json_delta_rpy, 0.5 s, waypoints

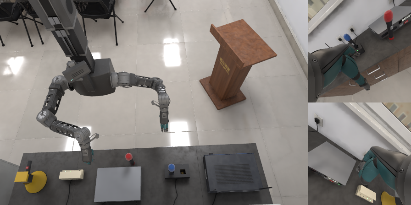R 634 51 356, 0 0 -100, 100 0 0, 0, tips 21 44 80, 18 46 124, 6 44 74, -10 40 66. L 357 534 247, 0 0 -100, -100 0 0, 96, tips 15 12 123, 21 -106 124, 4 -106 125, -13 -107 122. Base. Camera 1010 521 1716, -50 -3 -87, 4 100 -6

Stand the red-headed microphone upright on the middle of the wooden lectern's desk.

{"right": {"position": {"x": -11.8, "y": 16.1, "z": -13.8}, "rotation": {"roll": -4.7, "pitch": -2.8, "yaw": 6.2}, "thumb": {"thumb_x": -0.1, "thumb_y": 0.1, "thumb_z": 0.0}, "index": {"index_x": -0.2, "index_y": 1.2, "index_z": 0.9}, "middle": {"middle_x": -0.1, "middle_y": -0.2, "middle_z": 0.4}, "ring": {"ring_x": 0.0, "ring_y": 0.0, "ring_z": -0.1}}, "left": {"position": {"x": 21.4, "y": -26.7, "z": 11.4}, "grip": 0.84, "thumb": {"thumb_x": 0.0, "thumb_y": -10.0, "thumb_z": 1.0}, "index": {"index_x": 0.0, "index_y": 10.5, "index_z": 1.0}, "middle": {"middle_x": 0.0, "middle_y": 13.0, "middle_z": 0.0}, "ring": {"ring_x": 0.0, "ring_y": 13.2, "ring_z": 0.1}}}
